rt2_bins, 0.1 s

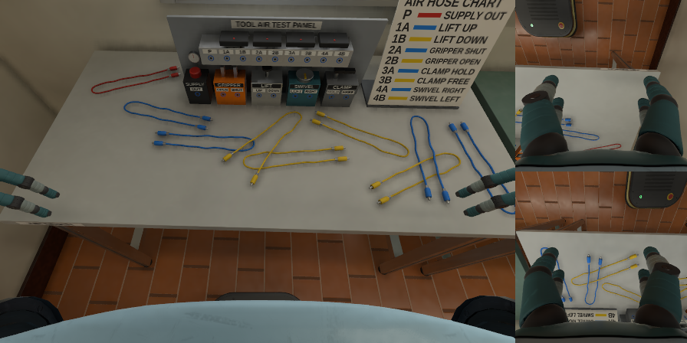R 302 -450 192, 0 0 -100, 0 100 0, 112, tips 19 -66 131, 19 66 131, -19 66 131, -19 -66 131. L 302 449 191, 0 0 -100, 0 100 0, 112, tips 19 66 131, 19 -66 131, -19 -66 131, -19 66 131. Base. Head 0 60. Camera 118 0 615, 51 0 -86, 0 -100 0

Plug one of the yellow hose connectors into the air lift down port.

0 127 128 128 128 128 128 0 128 128 128 128 128 128 128 128 128 128 128 128 127 128 128 128 128 128 0 128 128 128 128 128 128 128 128 128 128 128 128 130 127 128 128 128
